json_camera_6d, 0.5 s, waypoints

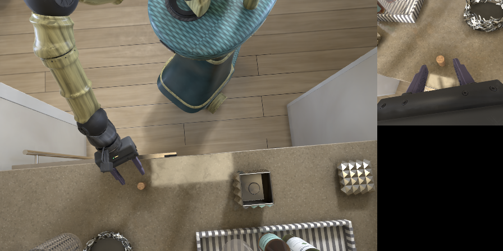R -173 151 856, 32 73 60, -89 45 -7, 55. Camera 1916, 0 -15 -99
{"arm": {"position": [-0.173, 0.151, 0.856], "rotation": [0.322, 0.515, -0.794, -0.889, 0.452, -0.067], "gripper": 0.055}}

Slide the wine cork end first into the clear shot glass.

{"arm": {"position": [-0.154, 0.191, 0.899], "rotation": [0.322, 0.515, -0.794, -0.889, 0.452, -0.067], "gripper": 0.055}}
